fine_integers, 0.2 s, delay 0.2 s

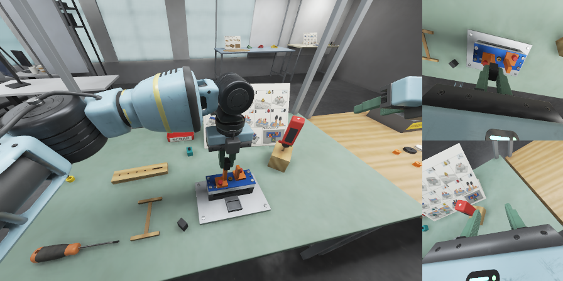R 523 -422 313, 71 -11 -70, -15 -99 0, 54. L 469 -46 167, -4 -1 -100, 17 -98 0, 17. Base. Head 0 40. Camera 192 0 488, 76 0 -64, 0 -100 0
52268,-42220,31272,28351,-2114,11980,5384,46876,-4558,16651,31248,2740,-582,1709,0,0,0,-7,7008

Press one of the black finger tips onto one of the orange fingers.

52268,-42211,31272,28351,-2114,11979,5384,46830,-4474,15889,31239,2766,-595,0,-2,0,0,12,7017
